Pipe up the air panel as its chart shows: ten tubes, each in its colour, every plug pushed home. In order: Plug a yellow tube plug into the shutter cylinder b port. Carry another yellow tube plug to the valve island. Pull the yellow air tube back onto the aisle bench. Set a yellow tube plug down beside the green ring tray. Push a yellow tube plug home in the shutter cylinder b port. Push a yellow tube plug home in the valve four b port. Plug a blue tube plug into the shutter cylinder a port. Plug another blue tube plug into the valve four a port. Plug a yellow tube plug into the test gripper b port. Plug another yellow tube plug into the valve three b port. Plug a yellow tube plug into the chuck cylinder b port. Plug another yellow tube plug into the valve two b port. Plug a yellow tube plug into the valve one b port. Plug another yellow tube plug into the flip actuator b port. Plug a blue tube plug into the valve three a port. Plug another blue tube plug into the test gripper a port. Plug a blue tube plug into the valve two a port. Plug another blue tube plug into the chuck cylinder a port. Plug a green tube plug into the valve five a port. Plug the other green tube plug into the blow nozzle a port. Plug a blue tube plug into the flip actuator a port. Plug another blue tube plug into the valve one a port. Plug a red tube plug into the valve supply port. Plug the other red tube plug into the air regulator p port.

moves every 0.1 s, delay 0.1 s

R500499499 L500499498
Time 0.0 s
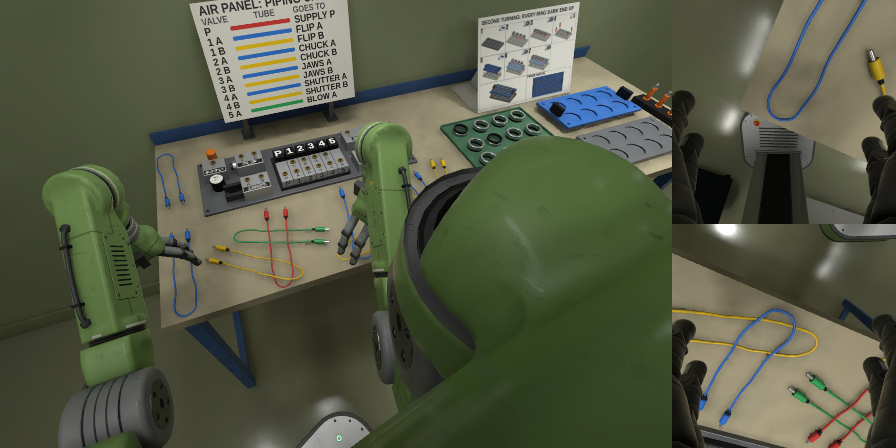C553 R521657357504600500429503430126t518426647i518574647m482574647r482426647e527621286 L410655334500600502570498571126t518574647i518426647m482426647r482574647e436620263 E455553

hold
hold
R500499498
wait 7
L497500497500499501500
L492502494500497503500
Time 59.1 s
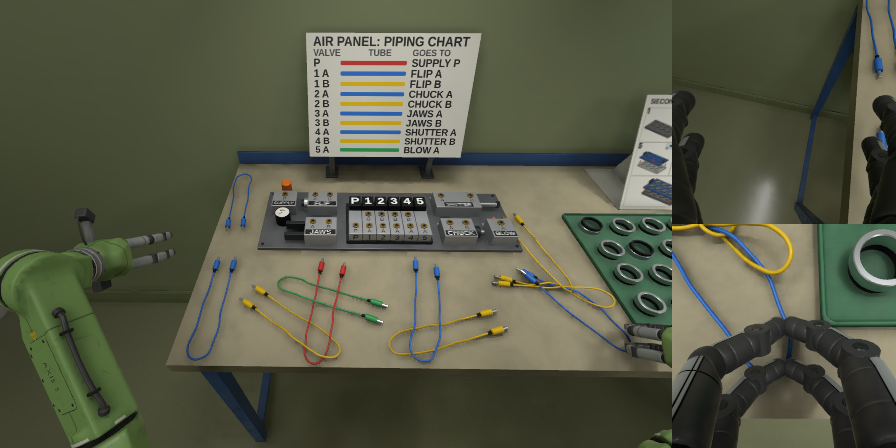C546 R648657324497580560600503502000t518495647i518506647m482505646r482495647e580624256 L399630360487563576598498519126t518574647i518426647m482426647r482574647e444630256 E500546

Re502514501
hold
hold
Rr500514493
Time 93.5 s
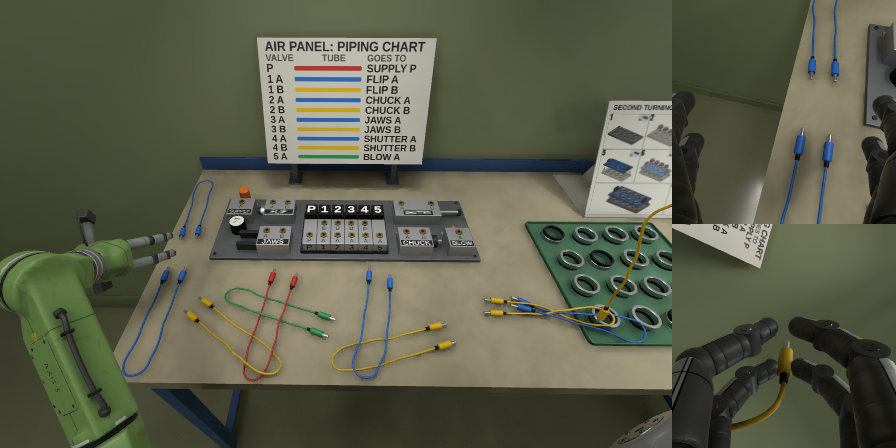C546 R607548342460501592469406487007t518488647i518511647m482512646r482488646e595614264 L399630360486563576598498519126t518574647i518426647m482426647r482574647e444630255 E500546

R490499521501503500500m500490496
R490500522501503500500
R490500522500503500500
R490500521500503500500
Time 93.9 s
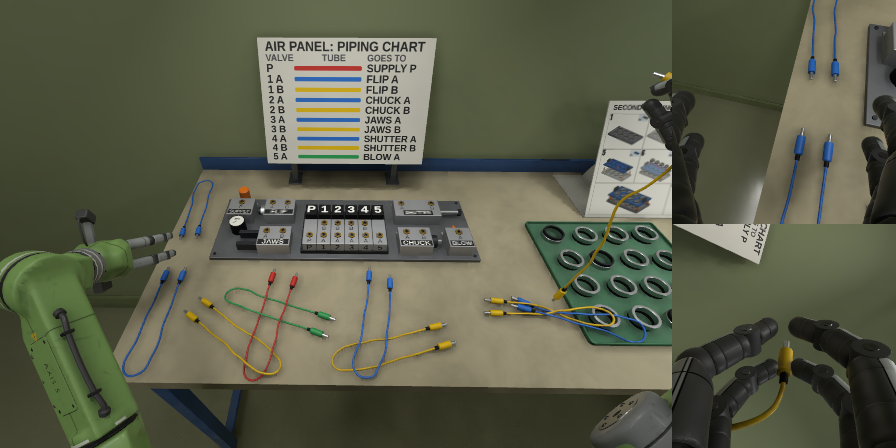C546 R602548353464500593468406488007t518488647i518511647m482512646r482488646e591615271 L399630360486563576598498519126t518574647i518426647m482426647r482574647e444630255 E500546

R491500521500503499500
R492500521500503499500
R493500522500503499500
R493500523500503500500r500511496
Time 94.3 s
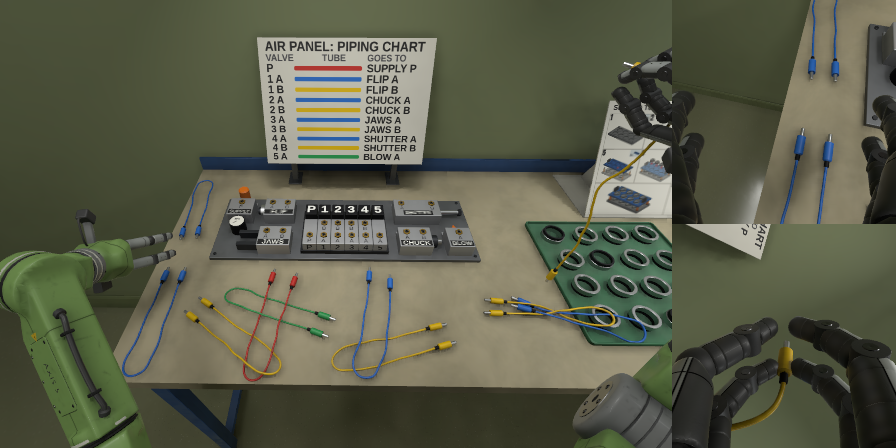C546 R600548361467501594467406489007t518488647i518511647m482512646r482488647e589615274 L399630360486563576598498519126t518574647i518426647m482426647r482574647e444630255 E500546

R493501523500504500500
R493501522499503499500
R494501522499503499500
R495500522500503499500
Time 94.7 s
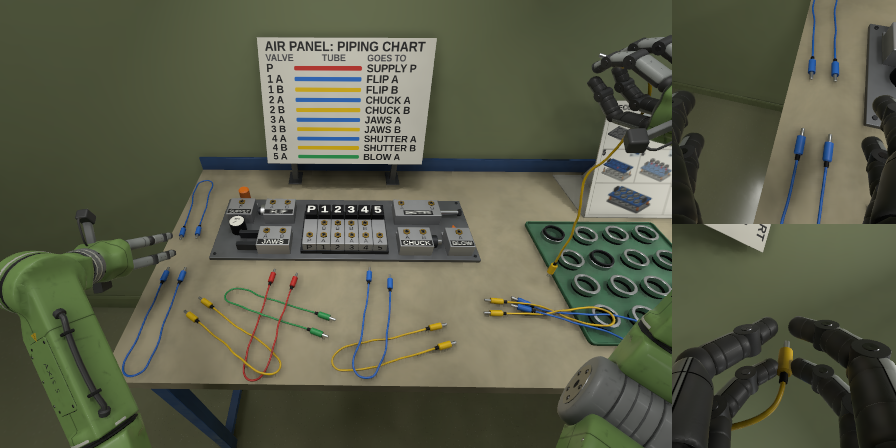C546 R597549371471502596466406492007t518488647i518511647m482512646r482488647e586614279 L399630360486563576598498519126t518574647i518426647m482426647r482574647e444630255 E500546

R495501522500503499500m500490497
R495501522500503499500
R495501523500503499500
R496501523499503499500
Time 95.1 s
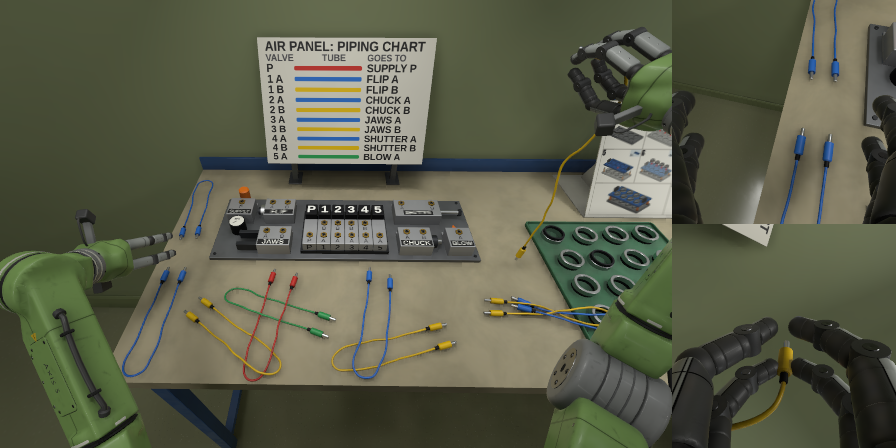C546 R595549382475503597464407493007t518488647i518511647m482512647r482488647e584613285 L399630360486563576598498519126t518574647i518426647m482426647r482574647e444630255 E500546

R496502522499503499500m500490496
R497504522499502499500
R497506522499502498500
R497508521498502498500
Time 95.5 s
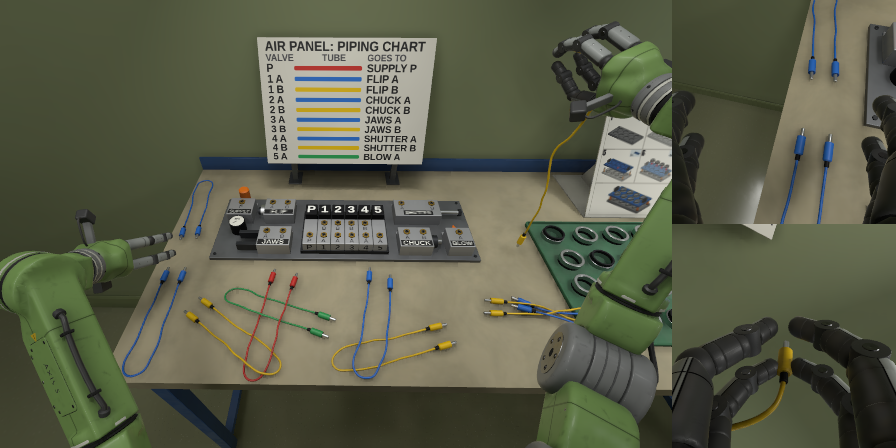C546 R594551392478504597463407496007t518488647i518511647m482512647r482488647e582611290 L399630359486563576598498519126t518574647i518426647m482426647r482574647e444630255 E500546

R497510520498502498500
R498512518497502498500
R498515515497501497500
R499518511496501496500
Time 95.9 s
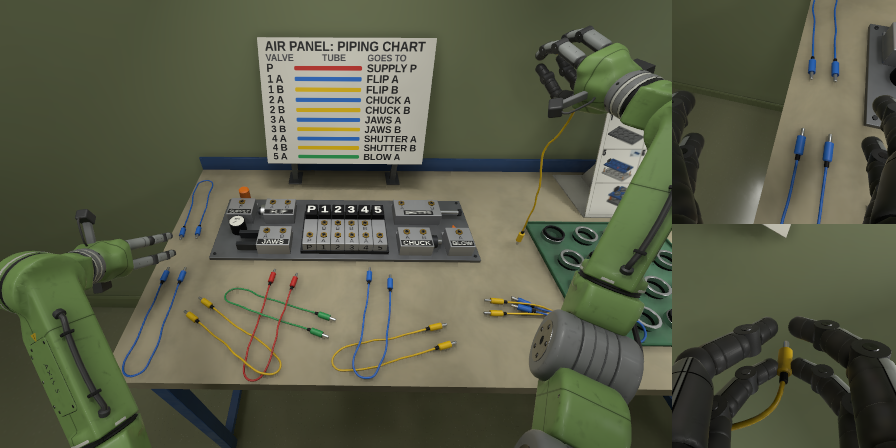C546 R593555401481508598460408500007t518488647i518511647m482512647r482488647e580609293 L399630359486563576598498519126t518574647i518426647m482426647r482574647e444630254 E500546

R500521505495500495500
R500522498494500495500
R500522494494500495500
R500521492494499495500m500491495
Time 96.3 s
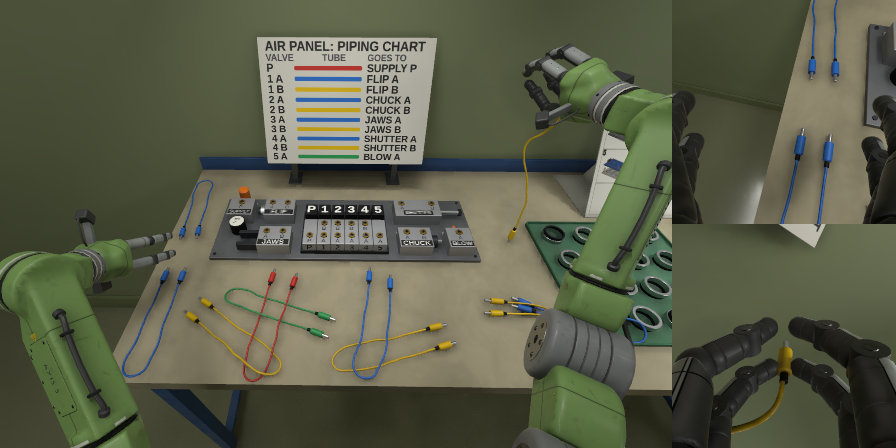C546 R593565404482516597454411506007t518488647i518511647m482512647r482488647e579611294 L399630359487563576598498519126t518574647i518426647m482426647r482574647e444630254 E500546

R500521489495499495500
R500518486495500495500
R500517483495500496500
R500515481496500497500r500510495
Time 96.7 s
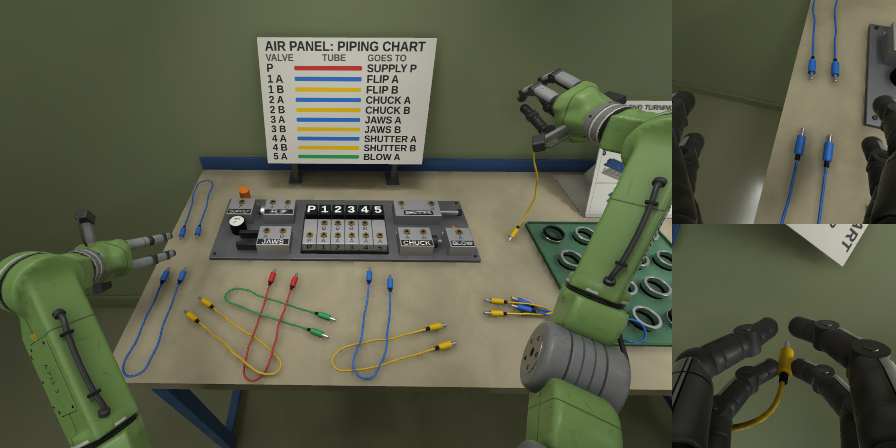C546 R594574400483525595448416513007t518488647i518511647m482512646r482488647e578614291 L399630359487563576598498519126t518574647i518426647m482426647r482574647e444630254 E500546

R500514480497500497500m500490497
R500513480497500497500
R500514479496500497500r500510496
R500514480496500496500
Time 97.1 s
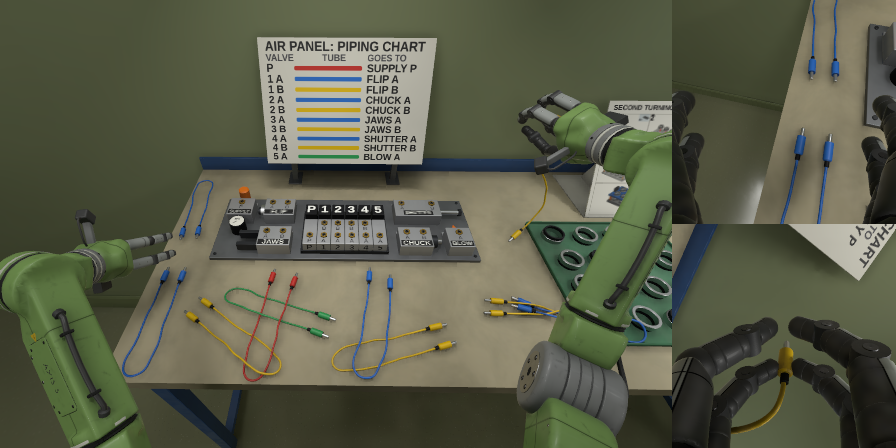C546 R594581392485530594444419517007t518488647i518511647m482512646r482489646e577619285 L399630359487563576598498519126t518574647i518426647m482426647r482574647e444630255 E500546

R500515481496500496500
R500516482495500495500
R499518484494499495500
R498519486493499494500
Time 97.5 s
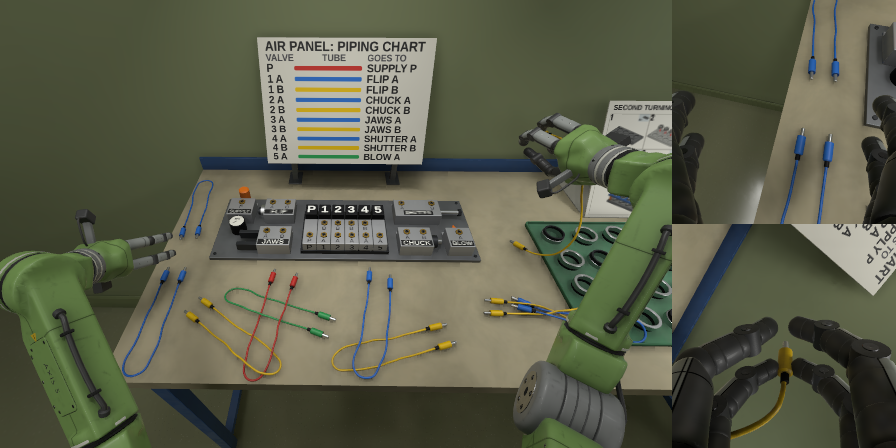C546 R594589384487538592439424523007t518488647i518511647m482512646r482488646e574623279 L399630360487563576598498519126t518574647i518426647m482426647r482574647e444630255 E500546

R497520487492499493500r500510497
R496520488492499492500
R496519489492499493500r500510497
R497517491493499493500m500489496
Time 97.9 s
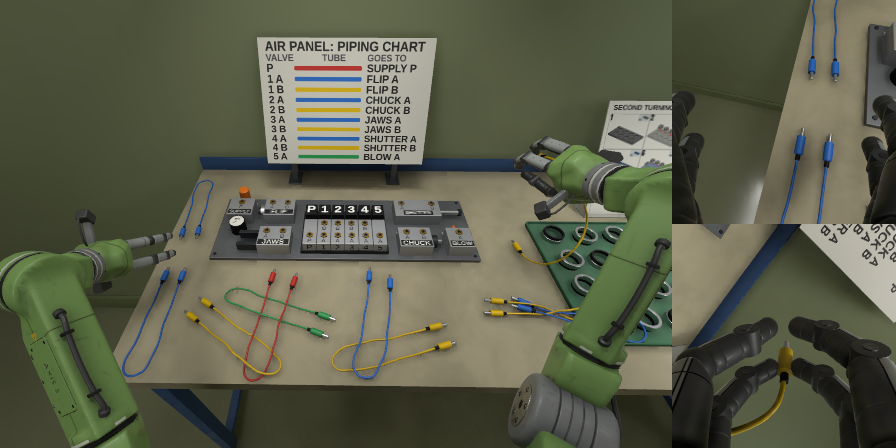C546 R593597379490547587432432529007t518488647i518511647m482512646r482488647e572624277 L399630360487563576598498519126t518574647i518426647m482426647r482574647e444630255 E500546

R497513493494499495500
R498510495495499496500
R499505497r500510496
R499501498
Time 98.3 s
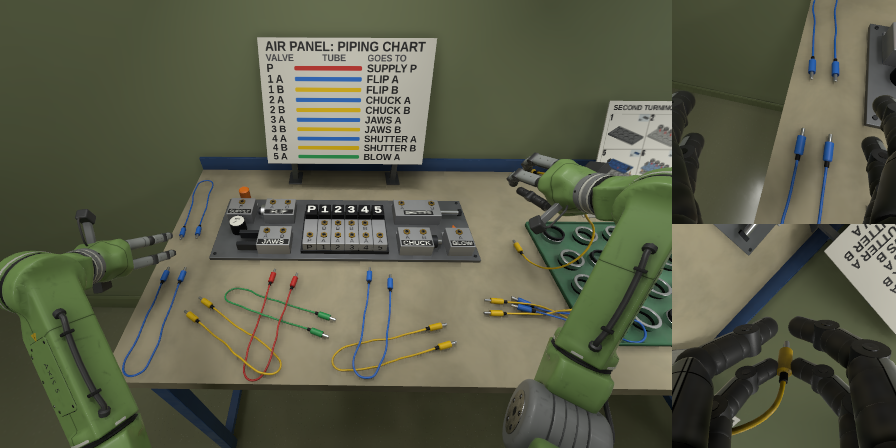C546 R592603376493555583427441533007t518488647i518511647m482512647r482488647e571625276 L399630360487563576598498519126t518574647i518426647m482426647r482574647e444630255 E500546

hold
hold
Rm500490497
hold
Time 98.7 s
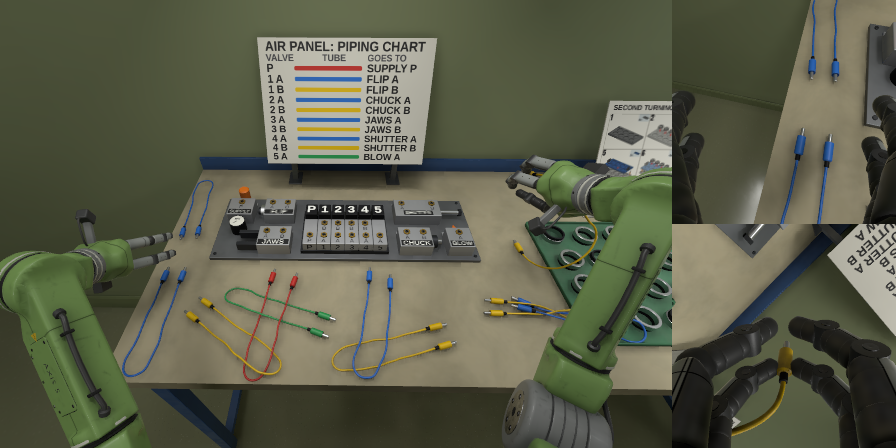C546 R592604376493556582426441534007t518488647i518511647m482512647r482488647e570625276 L399630360487563576598498519126t518574647i518426647m482426647r482574647e444630255 E500546

Rr500510495
hold
Rm500490496
hold
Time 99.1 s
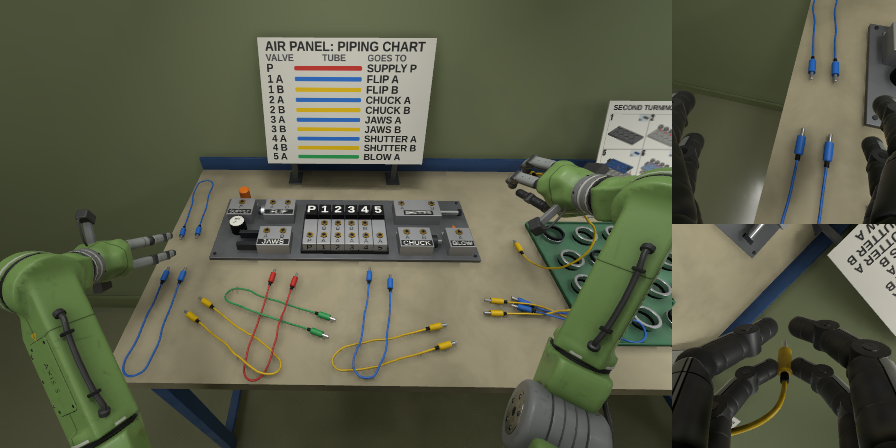C546 R592604376493556582426441534007t518488647i518511647m482512647r482488646e570625276 L399630360487563576598498519126t518574647i518426647m482426647r482574647e444630255 E500546

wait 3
Rm500490495
hold
Rr500510496
R498501500499500498500
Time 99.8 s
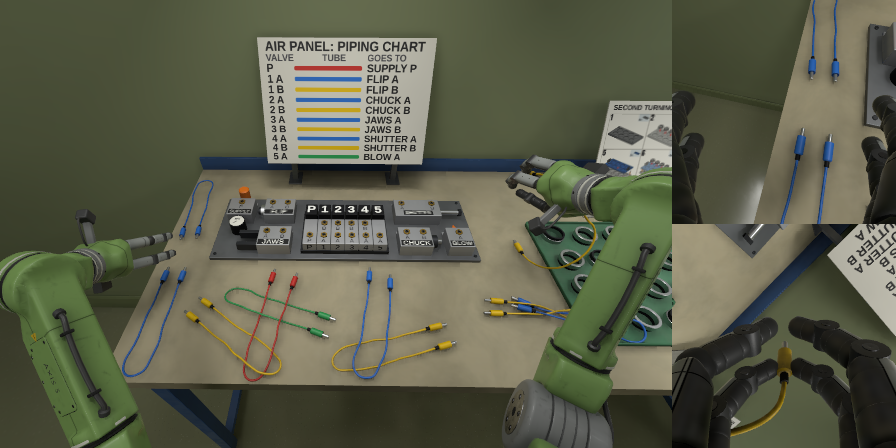C546 R592604376493556582426441534007t518488647i518511647m482512646r482488646e570625276 L399630360487563576598498519126t518574647i518426647m482426647r482574647e444630255 E500546

R494504502497499496500
R489508506494498494500r500510497
R486512509492497491500m500490496
R483514511490496490500
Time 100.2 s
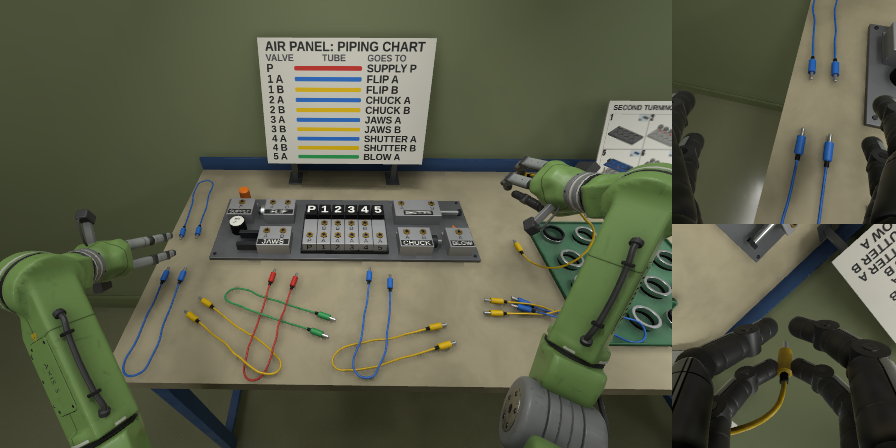C546 R590606377495560580423447535007t518488647i518511647m482512646r482488646e569624278 L399630360487563576598498519126t518574647i518426647m482426647r482574647e444630255 E500546

R483515512490495490500
R483515512490495490500r500510496
R484515513489495491500
R484515514489495491500
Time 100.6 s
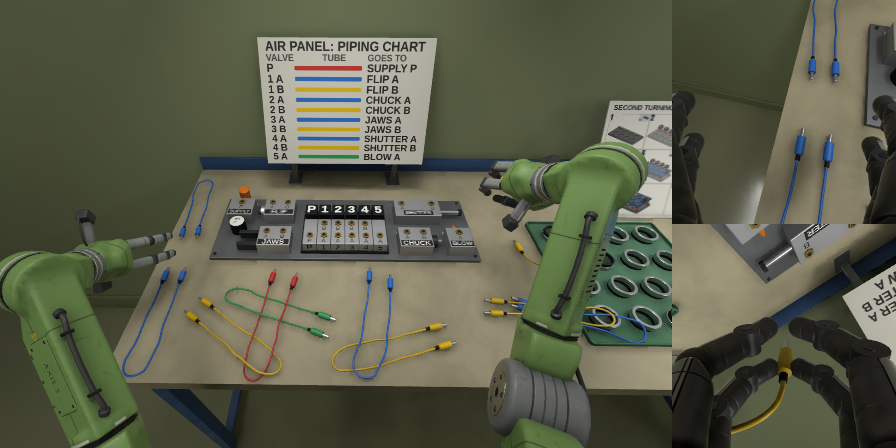C546 R583613382499571570414464536007t518488647i518511647m482512646r482488647e566622283 L399630360486563576598498519126t518574647i518426647m482426647r482574647e444630255 E500546

R484515515489495492500m500490497
R485514516489494493500
R486513516489494493500
R486512517489494494500
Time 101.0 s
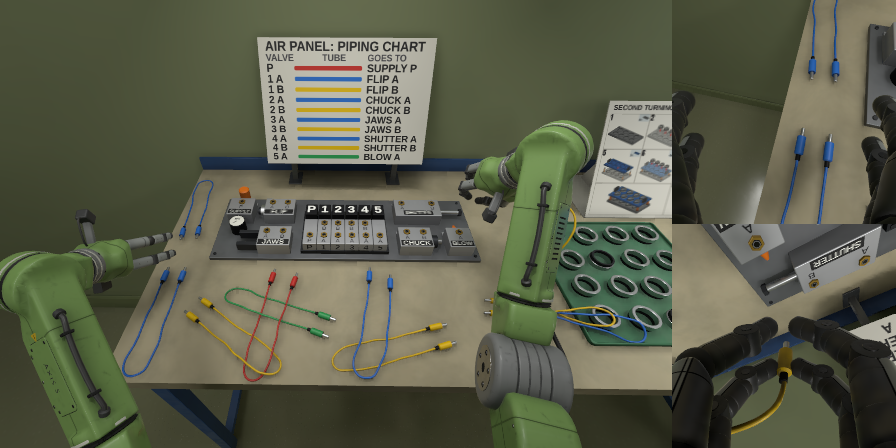C546 R577620388503582558408480534007t518488647i518511647m482512647r482488647e563617292 L399630359486563576598498519126t518574647i518426647m482426647r482574647e444630255 E500546

R486511519489494494500
R486509520489493495500
R487509521489493496500
R488509521489493496500
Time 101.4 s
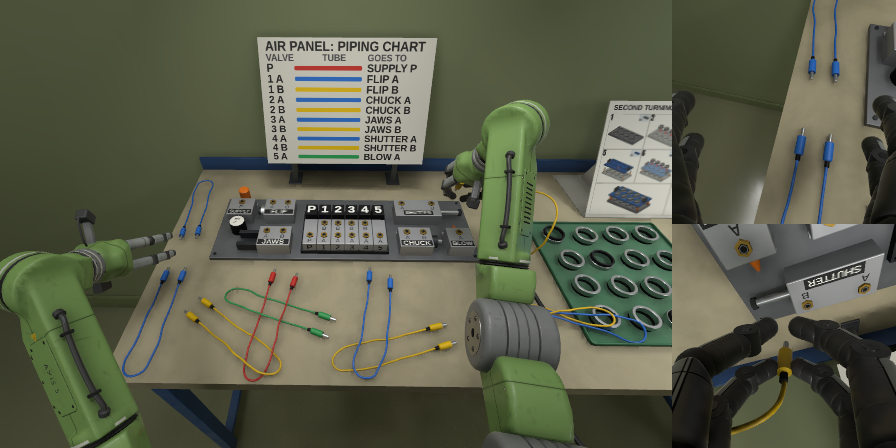C546 R571626396506590543404493527007t518488647i518511647m482512647r482488647e560609302 L399630359486563576598498519126t518574647i518426647m482426647r482574647e444630254 E500546

R488510521489494497500
R489512519490494498500
R491515516492495498500m500491496
R494519510496496499500
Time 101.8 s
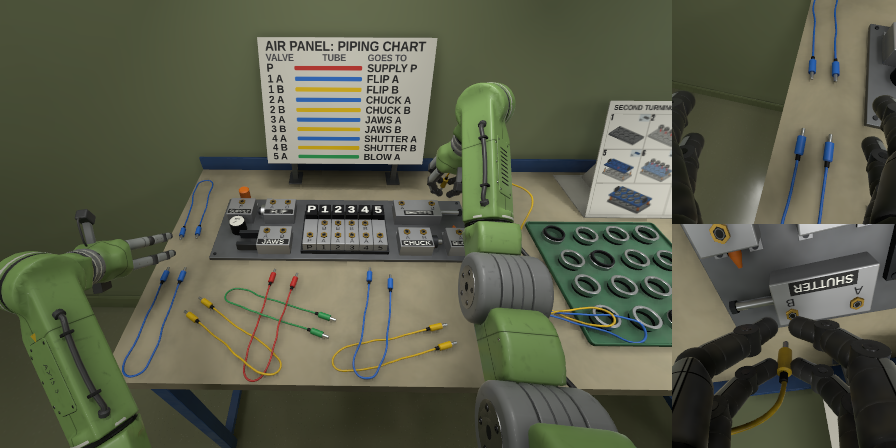C546 R566631404506596528402501518007t518488647i518511647m482512647r482488647e558598313 L399630359486563576598498519126t518574647i518426647m482426647r482574647e444630254 E500546

R498521504
R501519500500500500500r500510495
R501514498
R500508499
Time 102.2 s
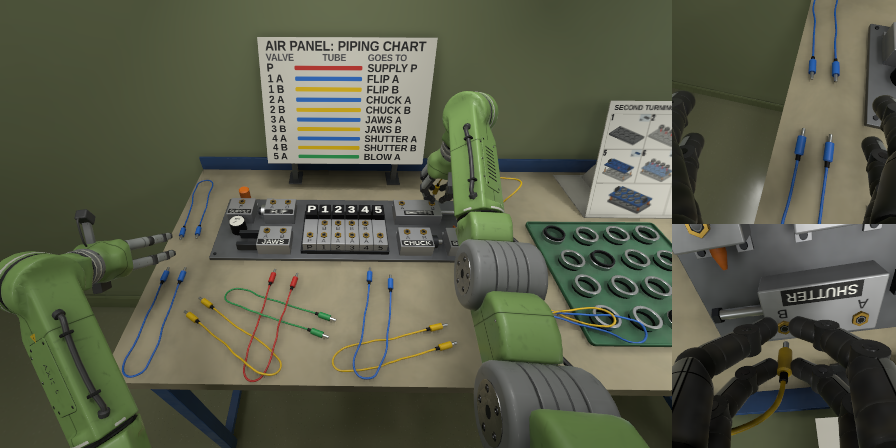C546 R565639407506597524401503515007t518488647i518511647m482512647r482488647e557597316 L399630359487563576598498519126t518574647i518426647m482426647r482574647e444630254 E500546

Rr500510496
R500500499
hold
hold
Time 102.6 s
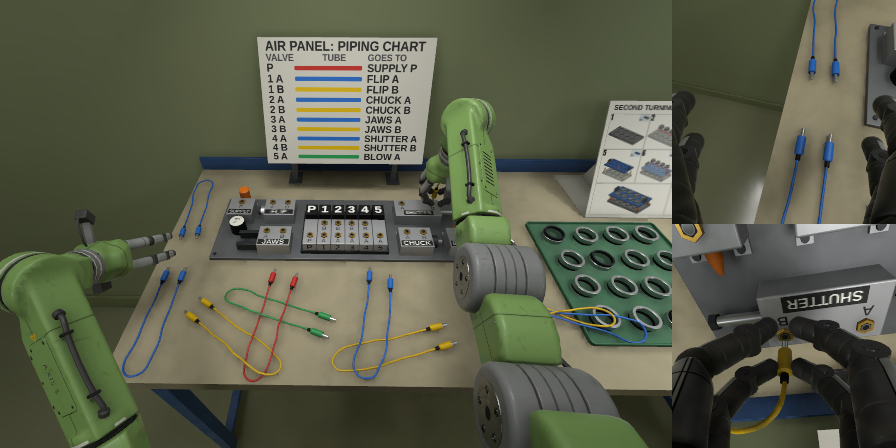C546 R565641407506597524401503515007t518488647i518511647m482512647r482488646e557598316 L399630359487563576598498519126t518574647i518426647m482426647r482574647e444630254 E500546

hold
hold
R501499498r500510497
hold
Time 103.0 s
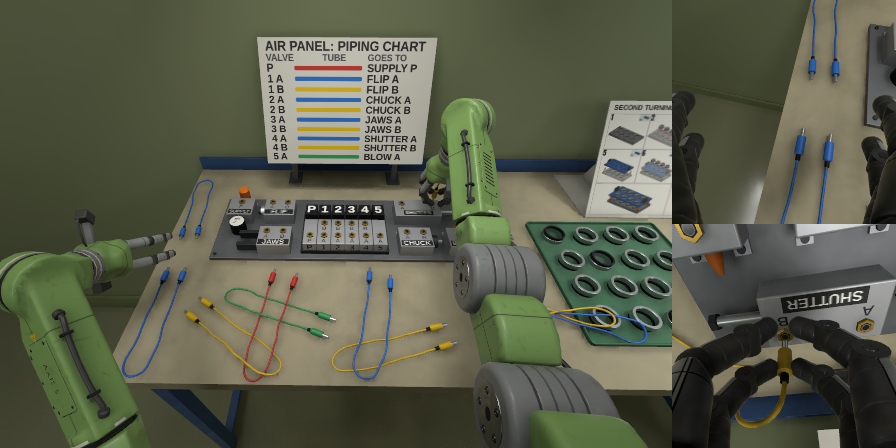C546 R565641407506597524401503515007t518488647i518511647m482512647r482488646e557599316 L399630359487563576598498519126t518574647i518426647m482426647r482574647e444630254 E500546

R501499499
hold
hold
hold
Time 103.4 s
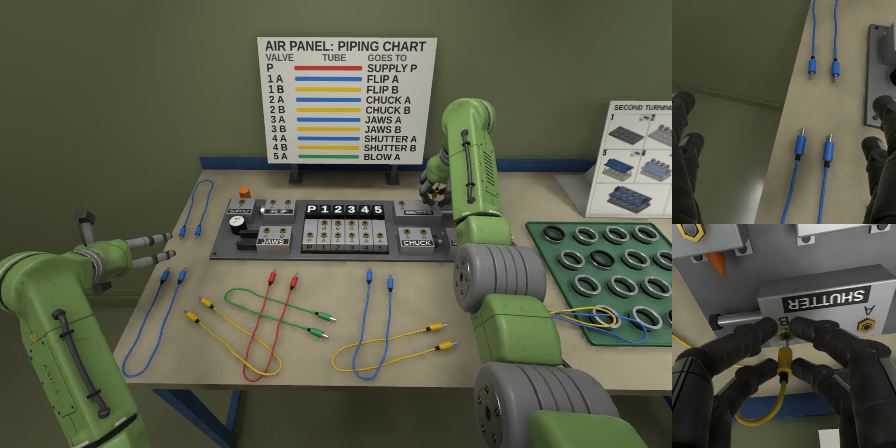C546 R565641407506597524401503515007t518488647i518511647m482512647r482488647e557598316 L399630359487563576598498519126t518574647i518426647m482426647r482574647e444630254 E500546

hold
hold
hold
hold
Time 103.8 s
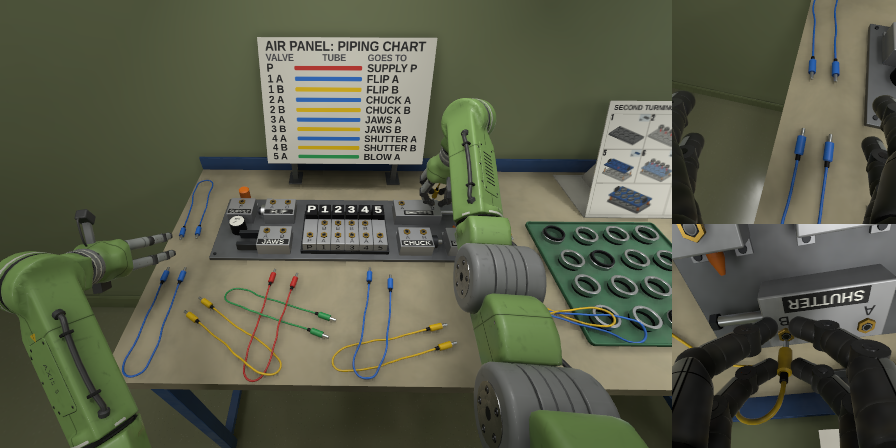C546 R565641407506597524401503515007t518488647i518511647m482512647r482488647e557598316 L399630359487563576598498519126t518574647i518426647m482426647r482574647e444630254 E500546

Rr500510496
hold
hold
hold
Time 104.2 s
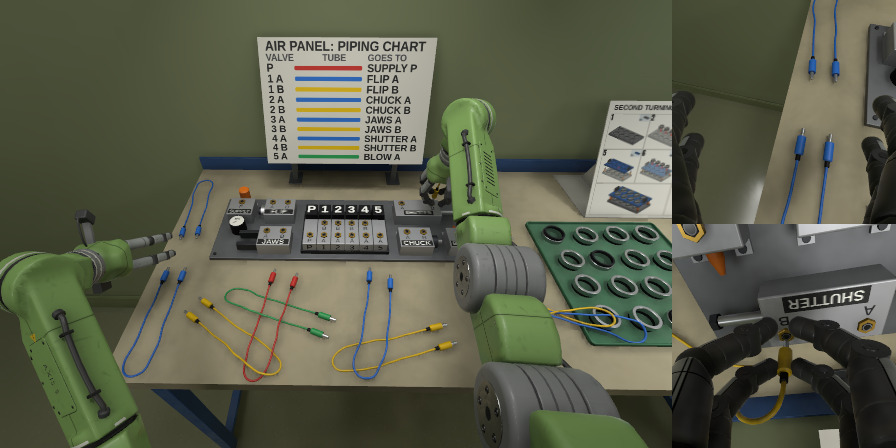C546 R565641407506597524401503515007t518488647i518511647m482512647r482488647e557598316 L399630359487563576598498519126t518574647i518426647m482426647r482574647e444630254 E500546

R500502498
R500504499
R500505499
R500503499
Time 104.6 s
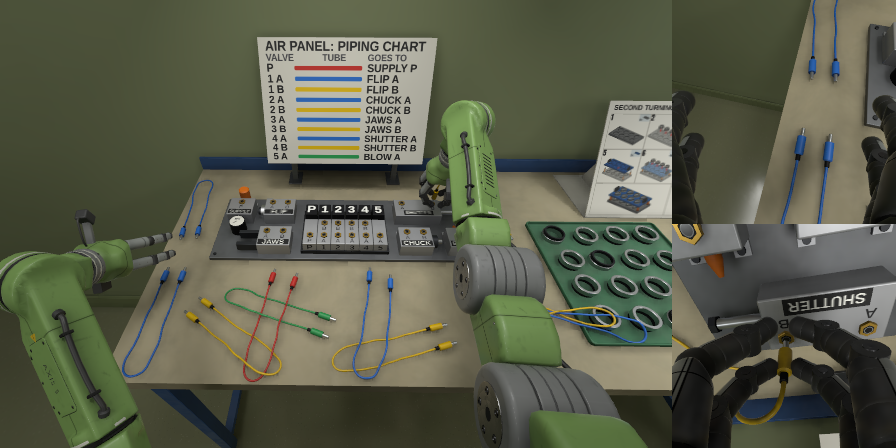C546 R565643407506597524401503515007t518488647i518511647m482512647r482488647e557599316 L399630359487563576598498519126t518574647i518426647m482426647r482574647e444630254 E500546

R500503498
R499503499
R499503499
R499502499
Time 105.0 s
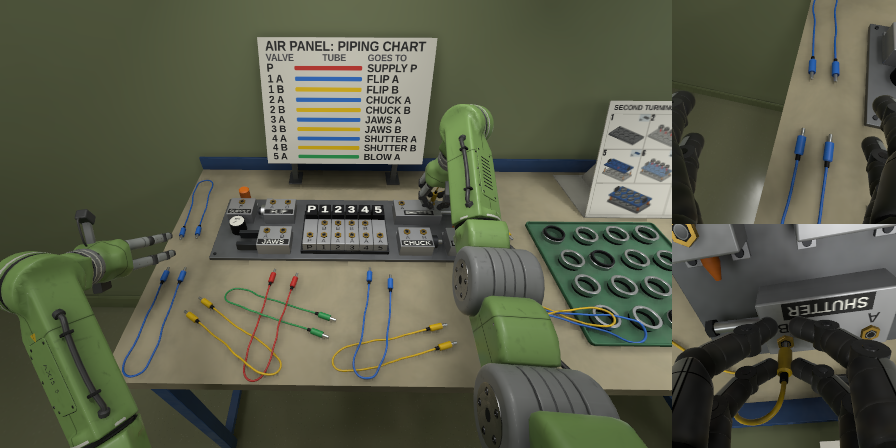C546 R565644407506597524401503515007t518488647i518511647m482512647r482488647e557600315 L399630359487563576598498519126t518574647i518426647m482426647r482574647e444630254 E500546

R500502499
hold
Rm500490496
Rr500509496
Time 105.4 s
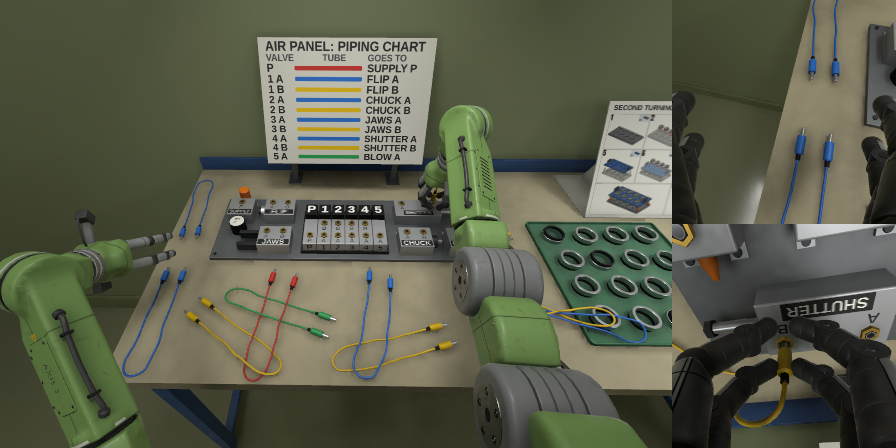C546 R565645407506597524401503515007t518488647i518511647m482512647r482488646e557600316 L399630359487563576598498519126t518574647i518426647m482426647r482574647e444630254 E500546

Rt500501500i500499500m500494498r500506498
Rt500504498i500494497m500493497r500507497
Rt500507497i500489496m500489496r500512496
Rt500500501i500501500m500498500r500502500
R500501499i500504502
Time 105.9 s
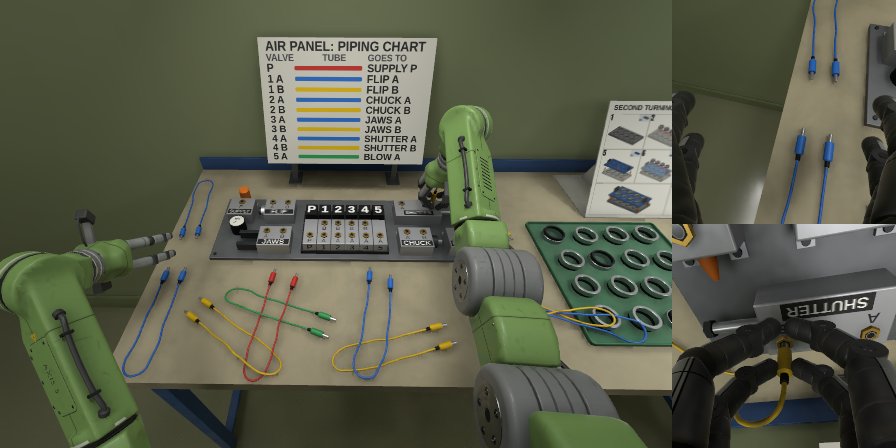C546 R565645407506597524401503515000t518492645i518506644m482512646r482488646e557600315 L399630359487563576598498519126t518574647i518426647m482426647r482574647e444630254 E500546

R500502499
R501504499t500499500m500496499
R501504499r500504499
R500504499m500496499
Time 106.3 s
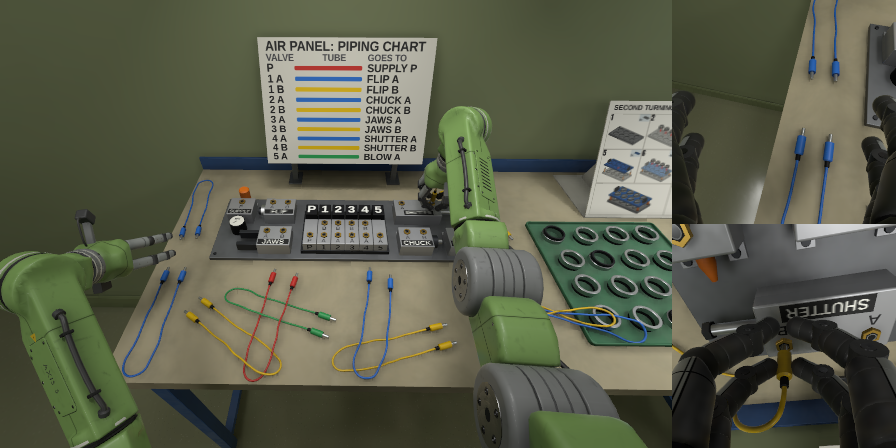C546 R565646407506597524401503515004t518490647i518510646m482512647r482487647e557600315 L399630359487563576598498519126t518574647i518426647m482426647r482574647e444630254 E500546

R500503498r500504499
R500503498r500504499
Rm500497499
Rr500504499
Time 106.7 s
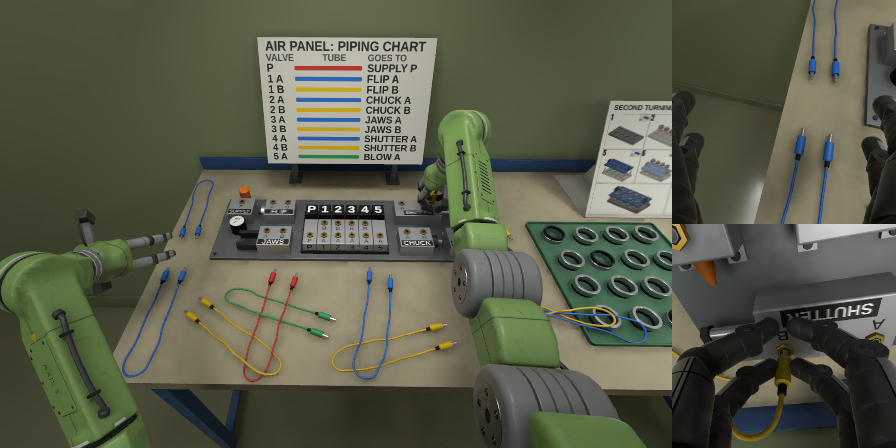C546 R565647407506597524401503515005t518490647i518510646m482511647r482488647e557601315 L399630359487563576598498519126t518574647i518426647m482426647r482574647e444630254 E500546

hold
Rr500504499
R500500499m500496499
hold
